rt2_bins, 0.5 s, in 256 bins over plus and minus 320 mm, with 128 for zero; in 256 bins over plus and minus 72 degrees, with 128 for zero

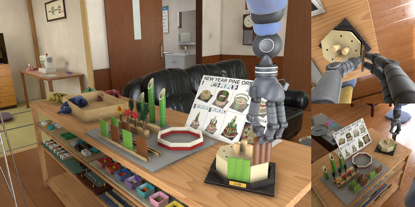R 700 -659 176, -2 -4 -100, -39 -92 5, 2, tips 0 -12 176, 15 12 178, -15 12 178. Camera -19 -967 476, 66 71 -25, 73 -69 -4

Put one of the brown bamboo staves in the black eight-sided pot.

0 128 129 109 134 125 128 255 128 128 128 128 128 128 128 128 128
